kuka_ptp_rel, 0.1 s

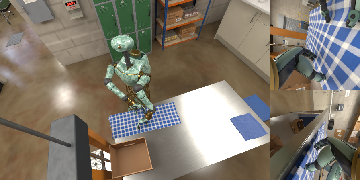R joints 107 -19 57 79 1 -2 -120, 334 239 12, 52 45 -73, -63 78 4, 58, tips 12 4 105, 17 75 106, 4 75 105. L joints 125 2 -44 106 110 -64 -173, 440 319 13, 39 27 -88, -62 78 -4, 58, tips 11 -4 105, 17 -74 105, 3 -74 105. Torso joints 664. Camera 722 527 1122, -44 -34 -83, -46 88 -11

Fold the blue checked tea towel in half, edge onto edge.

R: PTP_REL {A1 -0.01, A2 -0.02, A3 -0.01, A4 -0.05, A5 0.00, A6 -0.03, A7 0.00}
R: GRIP(52.9)
R: SET_thumb({thumb_x 0.7, thumb_y 3.8, thumb_z 0.3})
R: SET_index({index_x 0.6, index_y -2.7, index_z 0.5})
R: SET_middle({middle_x -0.1, middle_y -3.5, middle_z 0.1})
L: GRIP(54.2)
L: SET_thumb({thumb_x -1.0, thumb_y -1.9, thumb_z 0.2})
L: SET_index({index_x -0.6, index_y 3.3, index_z 0.0})
L: SET_middle({middle_x 0.0, middle_y 4.2, middle_z 0.0})
